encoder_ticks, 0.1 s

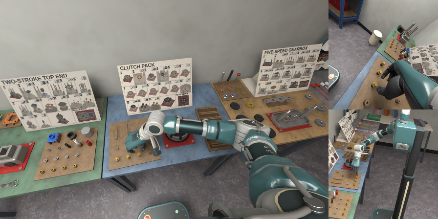R joints 44 32 -77 105 66 -53 -27, 388 62 881, 0 -1 -100, -1 100 -1, 13, tips 15 27 125, 15 66 126, 6 44 74, -10 40 66, -21 39 59. Torso joints 815. Base. Head -11 53. Camera 126 -17 1528, 59 -11 -80, -19 -98 0
2554,2417,1174,3240,2798,1440,1738,13,15,27,125,15,66,126,6,44,74,-10,40,66,-21,39,59,815,0,0,2048,1923,2651

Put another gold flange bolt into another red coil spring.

2549,2414,1172,3231,2796,1447,1731,13,15,27,125,15,66,126,6,43,73,-10,40,66,-22,39,59,815,0,0,2048,1922,2650
